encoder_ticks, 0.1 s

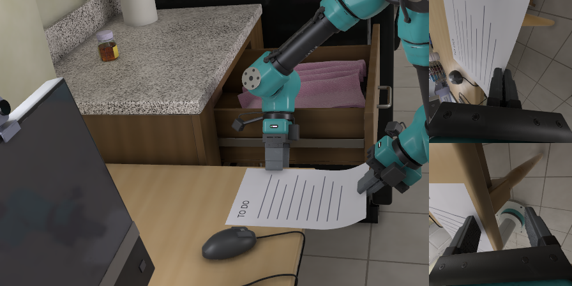R joints 6 64 67 11 56 -22, 728 -235 743, -9 50 -86, 15 -85 -50, 72. L joints -37 64 126 -122 57 76, 504 -136 779, 70 13 -71, -69 -12 -71, 2. Camera 273 873 1452, 43 -77 -47, -90 -42 -13
2117,2780,2807,2175,2683,1795,72,1626,2781,3482,658,2695,2910,2

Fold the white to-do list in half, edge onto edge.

2117,2781,2808,2172,2680,1797,72,1631,2751,3470,705,2613,2848,0
